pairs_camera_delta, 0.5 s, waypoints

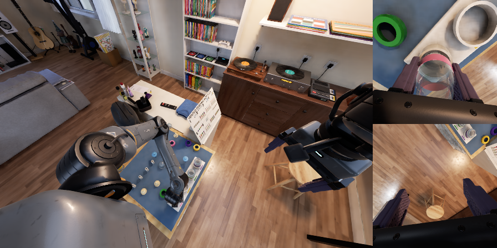R 253 105 311, 0 58 81, -42 -74 53, 94. L -63 469 775, 0 58 82, 100 -2 1, 53. Base. Camera 1738, 0 -58 -81

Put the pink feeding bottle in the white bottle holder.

R: position x=+0 y=+0 z=+0 | L: position x=+0 y=+1 z=+2 rotation rx=-0.1 ry=+0.0 rz=+0.0 grip=+25 | base forward=+0 left=+0 turn_left=+0.0
